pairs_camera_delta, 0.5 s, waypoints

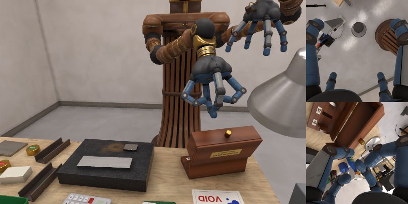R 194 31 559, 8 97 -22, -1 -22 -97, 8, tips 0 -23 177, 34 0 132, 0 5 158, -34 0 132. L 436 -228 771, 2 93 38, -99 -3 14, 195, tips 0 110 179, 110 0 179, 0 -110 179, -110 0 179. Camera 484, -3 -93 -37

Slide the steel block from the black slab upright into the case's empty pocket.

R: position x=-65 y=-1 z=+0 rotation rx=+1.8 ry=+18.2 rz=+0.6 grip=+6 thumb thumb_x=+0 thumb_y=+0 thumb_z=+0 index index_x=+0 index_y=+0 index_z=+0 middle middle_x=+0 middle_y=+6 middle_z=+10 ring ring_x=+0 ring_y=+0 ring_z=+0 | L: position x=+0 y=+0 z=+0 rotation rx=-0.1 ry=+0.0 rz=-0.1
